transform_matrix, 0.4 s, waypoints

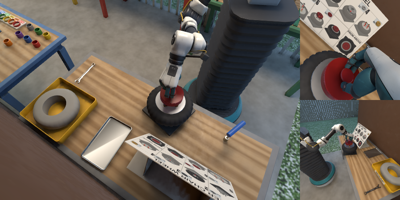R 494 -409 189, 0 0 -100, 96 -27 0, 29, tips 16 23 124, 25 68 126, 5 66 125, -10 43 56, -22 42 51. Base. Camera 961 -440 887, -51 -7 -86, -13 99 -1
matrix: 0.274 0.962 0.002 0.494 0.962 -0.274 0.002 -0.409 0.003 0.002 -1.000 0.189; gripper: 0.029; thumb: 0.016 0.023 0.124; index: 0.025 0.068 0.126; middle: 0.005 0.066 0.125; ring: -0.010 0.043 0.056; little: -0.022 0.042 0.051
base: 0.000 0.000 0.000

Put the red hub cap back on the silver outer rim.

matrix: 0.274 0.962 0.001 0.496 0.962 -0.274 -0.010 -0.409 -0.009 0.003 -1.000 0.179; gripper: 0.014; thumb: 0.019 0.058 0.111; index: 0.021 0.048 0.119; middle: 0.005 0.051 0.118; little: -0.021 0.042 0.051
